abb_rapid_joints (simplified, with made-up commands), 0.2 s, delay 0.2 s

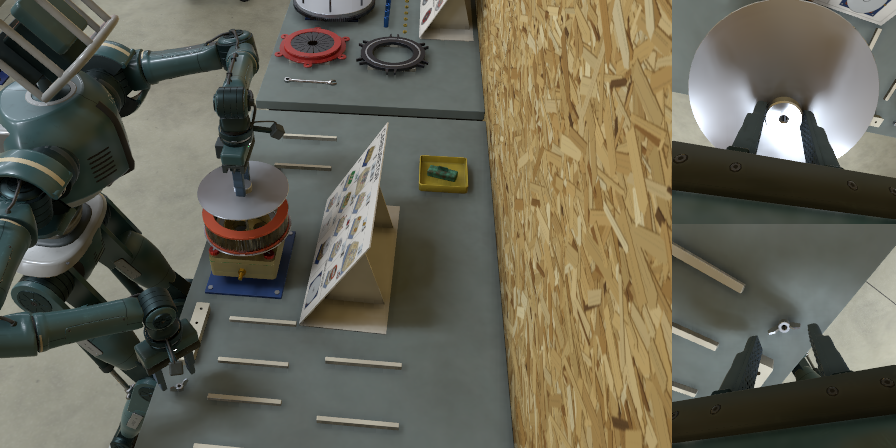R joints 78 85 -96 120 -99 75 -100, 340 -383 867, 0 0 -100, -71 -71 0, 52. L joints 100 12 -82 93 100 -99 83, 413 -14 1064, 0 0 -100, 2 -100 0, 38. Torso joints 390. Base. Camera 769 -1126 2019, -10 72 -68, 99 12 -1
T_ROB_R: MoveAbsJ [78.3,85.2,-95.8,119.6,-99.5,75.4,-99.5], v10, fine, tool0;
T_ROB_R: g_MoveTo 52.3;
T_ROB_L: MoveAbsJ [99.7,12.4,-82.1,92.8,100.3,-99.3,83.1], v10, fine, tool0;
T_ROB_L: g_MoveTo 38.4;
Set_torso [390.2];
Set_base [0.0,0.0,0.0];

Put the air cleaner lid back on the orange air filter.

T_ROB_L: MoveAbsJ [98.6,12.0,-82.8,93.0,99.2,-98.3,83.3], v30, fine, tool0;
T_ROB_L: g_MoveTo 0.4;
Set_base [0.0,0.1,0.0];
